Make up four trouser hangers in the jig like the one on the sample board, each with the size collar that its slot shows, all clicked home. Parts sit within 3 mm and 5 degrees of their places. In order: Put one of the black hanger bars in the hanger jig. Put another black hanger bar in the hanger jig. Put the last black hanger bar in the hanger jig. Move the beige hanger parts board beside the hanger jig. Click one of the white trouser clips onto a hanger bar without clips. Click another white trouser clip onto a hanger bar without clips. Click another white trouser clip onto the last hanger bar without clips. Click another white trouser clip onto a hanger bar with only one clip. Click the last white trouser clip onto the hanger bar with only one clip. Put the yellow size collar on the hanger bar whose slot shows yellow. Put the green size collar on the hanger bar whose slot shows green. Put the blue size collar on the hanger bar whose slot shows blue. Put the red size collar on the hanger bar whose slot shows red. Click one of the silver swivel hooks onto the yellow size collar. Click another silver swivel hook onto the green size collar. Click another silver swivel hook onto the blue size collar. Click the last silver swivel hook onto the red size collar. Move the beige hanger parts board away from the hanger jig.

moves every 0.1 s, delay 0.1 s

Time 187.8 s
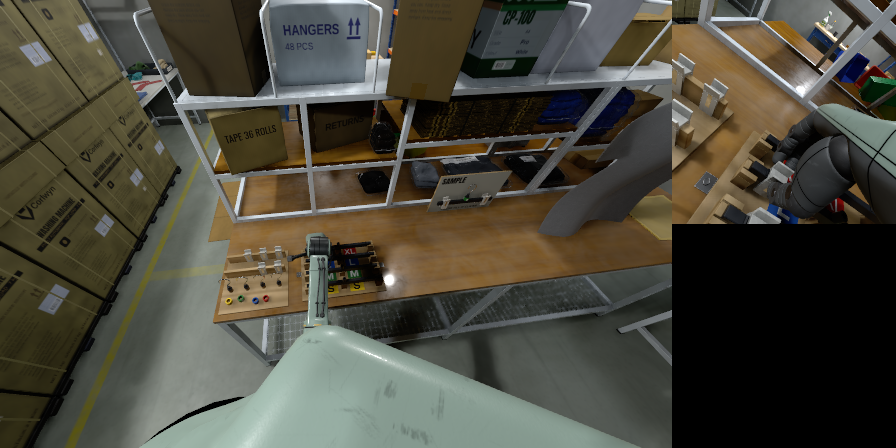C549 R474711389501600502488498599029t520531648i531579650m508579650r487551569e485666274 E431549

R497476499t500498500r500499506
R485470501t500501500r500499506
R471471502i500501500r500499506
R458478503
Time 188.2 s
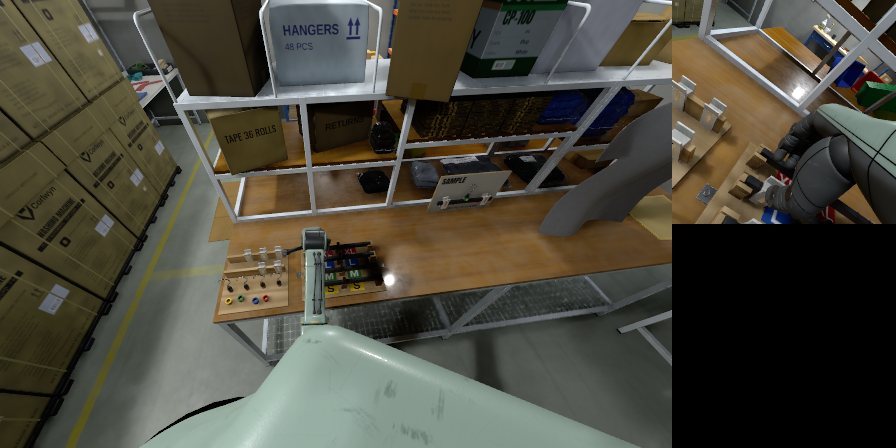C549 R467699389501600503488497599034t520529649i531582650m508582650r487549578e483665277 E431549

R450485505
R447489506
R447492506499501500500
R446494506
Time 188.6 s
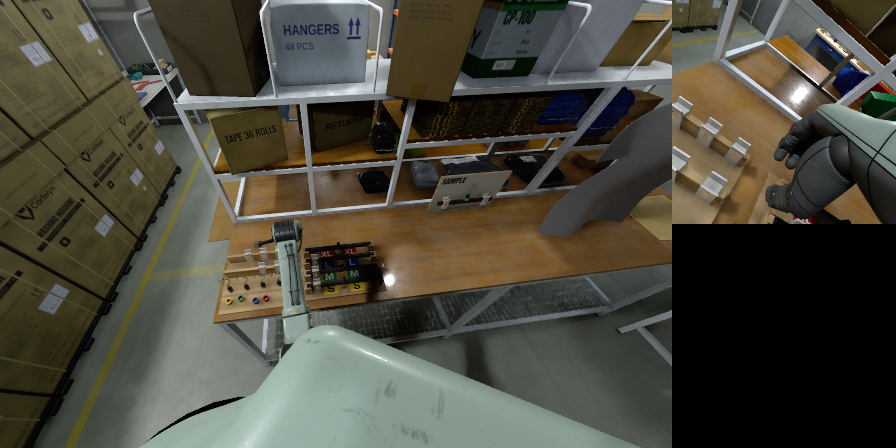C549 R445694392501600502489499599034t520530649i531582650m508582650r487548579e475662283 E431549

R446497506500500500500
R447500505
R448503504
R448507504
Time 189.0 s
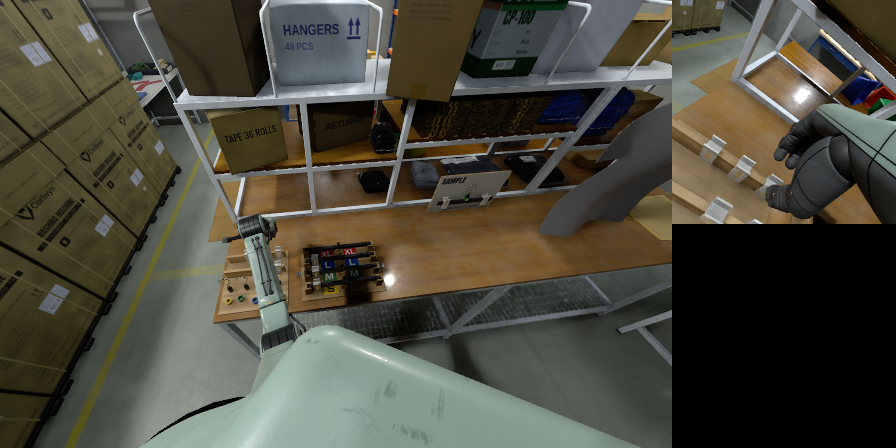C549 R421694394502600501489499599034t520530649i531582650m508582650r487548579e464657288 E431549

R451511505501501500500
R459517504
R470521502
R484522501
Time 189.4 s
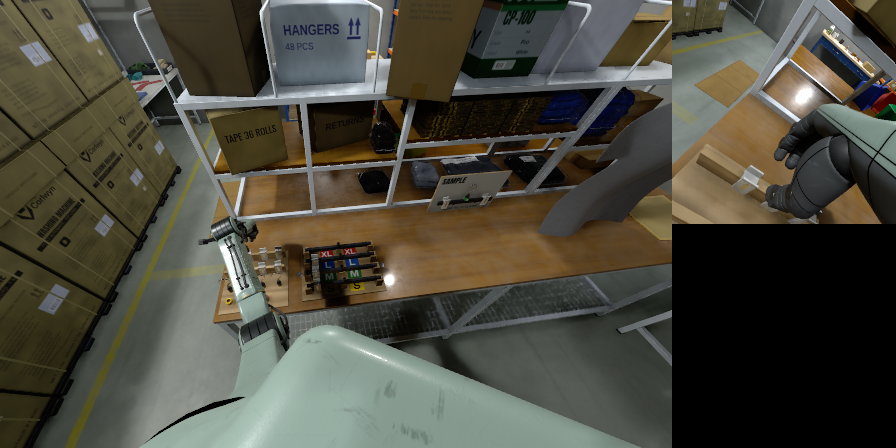C549 R402701396502600501490499599034t520530649i531582650m508582650r487548579e454651292 E431549

R495519501
R500510501
hold
hold
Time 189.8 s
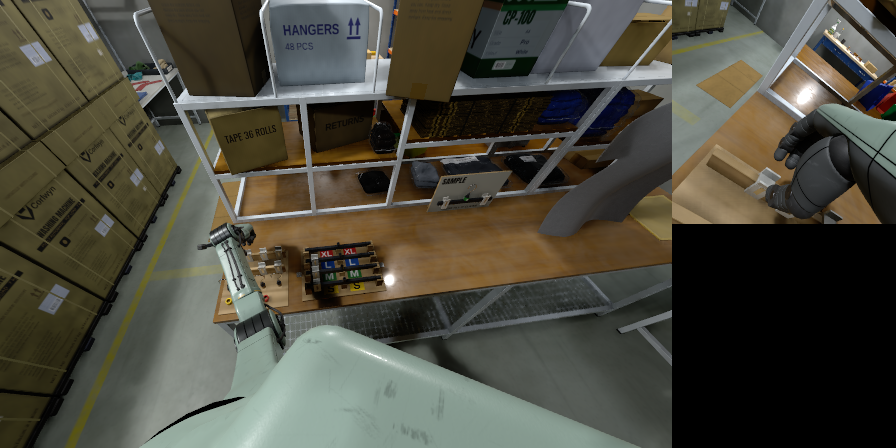C549 R401706397502600502490498599034t520530649i531582650m508582650r487548579e453651293 E431549

hold
R498508500t499503500i500497500m500497500
R497515501t499505500i500495500m500494500
R498517501t500505500i500495500
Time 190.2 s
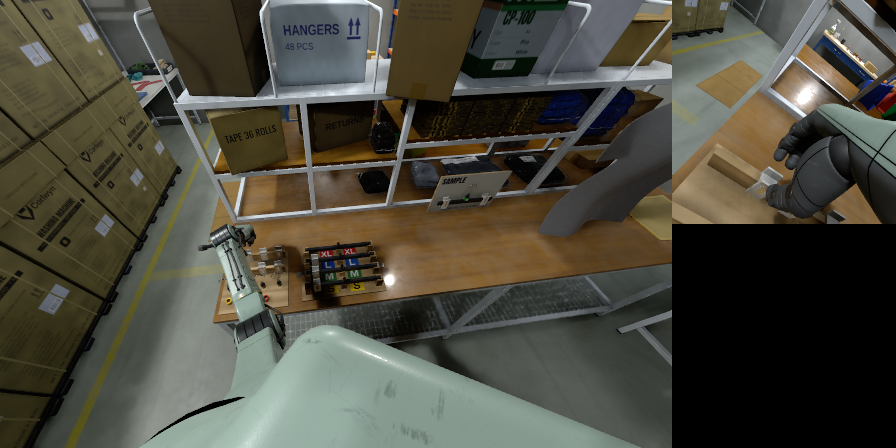C549 R400710397502600502490498599028t519532649i531580650m508580650r487548579e453650293 E431549

R499516501t500505500i500495500m500494500
R500510500t501500500i500495500m500494500
Rt500499500i500495500m500494500
Ri500495500m500499500
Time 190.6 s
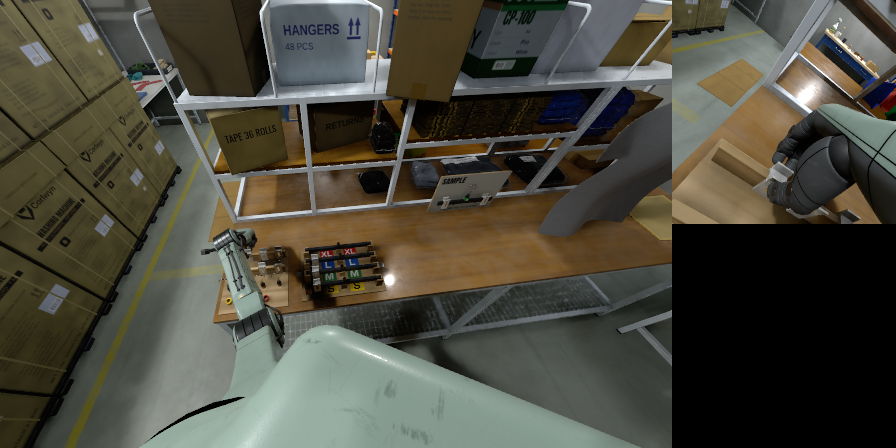C549 R400714397502600502490498599021t520533649i531574650m508573650r487548579e453650294 E431549

Ri500494500
Ri500497500
Rt501513497i499496498m500493497r500500499
Rt502523493i498491496m499488495r500500496
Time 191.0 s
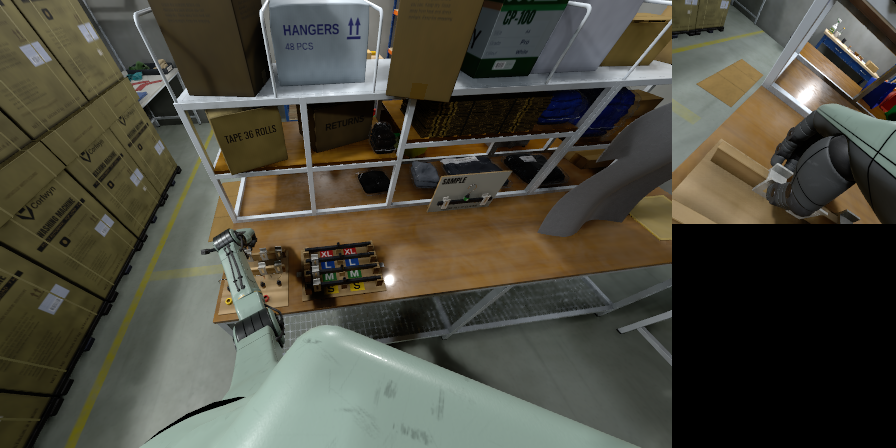C549 R400714397502600502490498599020t519533649i531571650m508572650r487548579e453650293 E431549

Rt503530490i497487495m499486494
R500498499r500500496
R500489499i497486495m499486494r500500497
R500478499r500500497
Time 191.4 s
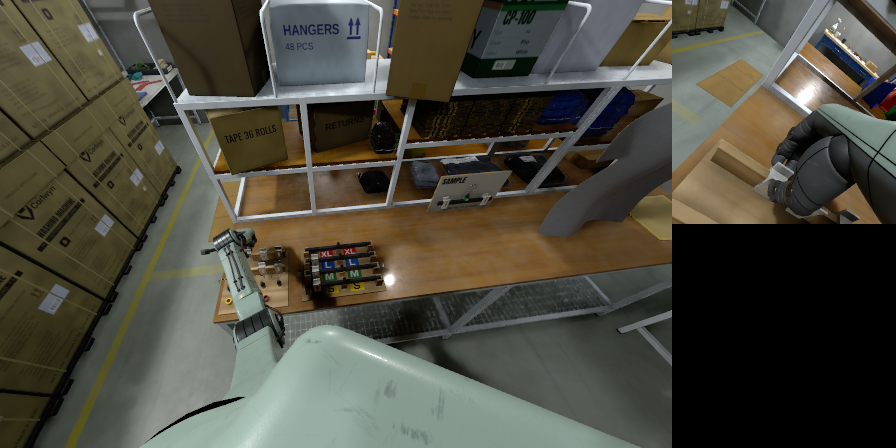C549 R400712397502600502490498599017t519535648i530571650m508571650r487549574e453650293 E431549

R500466500r500501497
R503459501
R517461503r500501497
R532467504
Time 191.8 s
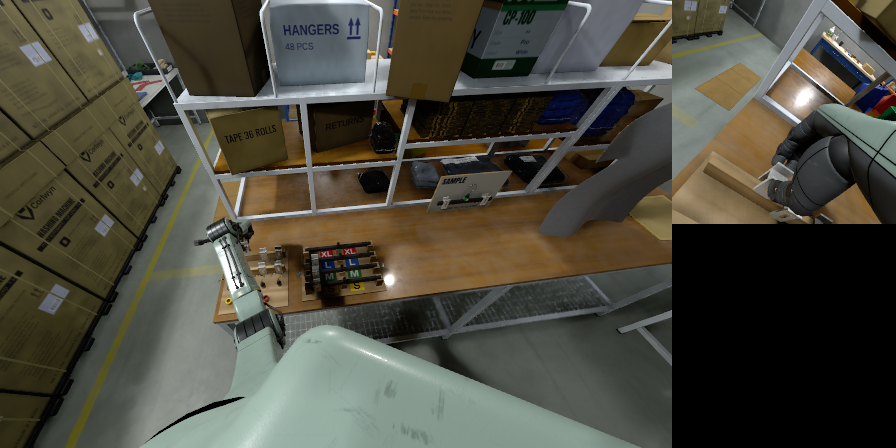C549 R403696397502600503490497599017t519535648i530571650m508571650r487550571e455651293 E431549

R543475505m499487494r500501497
R549483506
R551490506
R551494506r500501499
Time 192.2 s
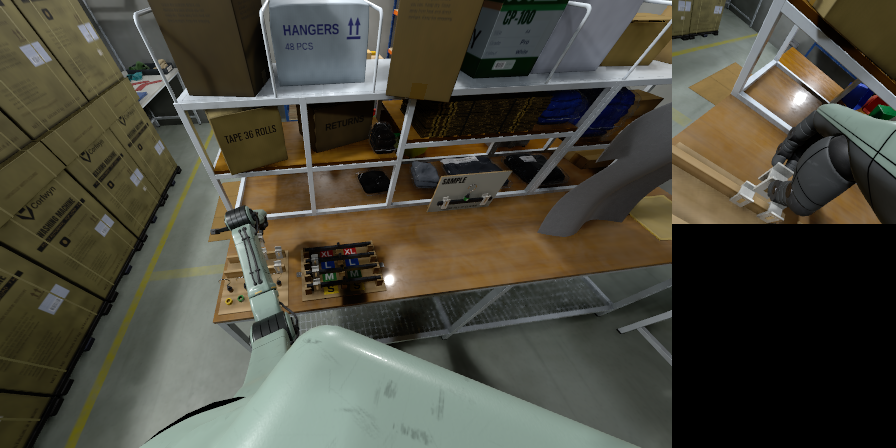C549 R423687399501600502490498599017t519535648i530571650m508571650r487551568e464654293 E431549

R552496505
R553498504
R552500503
R551502504
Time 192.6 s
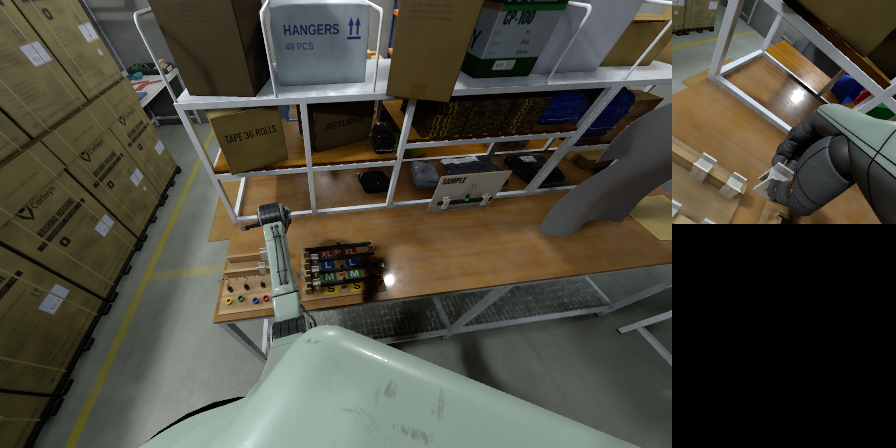C549 R447686401501600502489498599017t519535648i530571650m508571650r487551567e474657292 E431549

R551507504
R549512505
R541518504
R531522503
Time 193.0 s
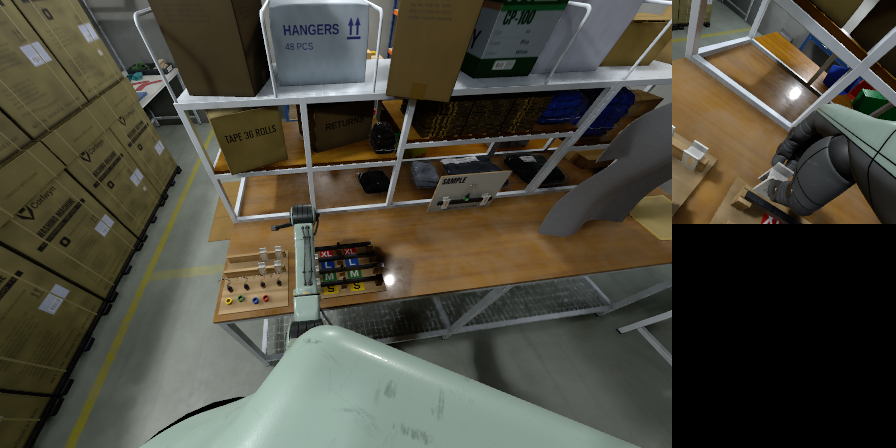C549 R468692403501600502489498599017t519535648i530571650m508571650r487551567e482658291 E431549

R517522501
R506518500
R500511499
hold
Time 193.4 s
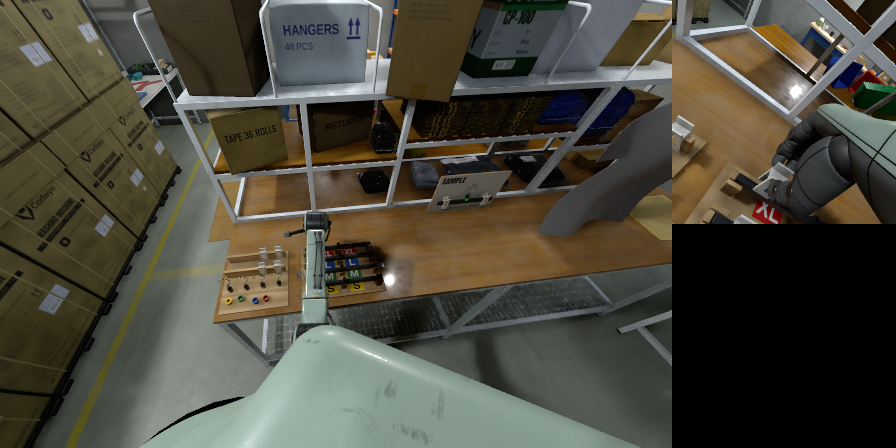C549 R473700403502600502490498599017t519535648i530571650m508571650r487551567e484659289 E431549

hold
hold
R499500499501499500500
R498501499502498501500
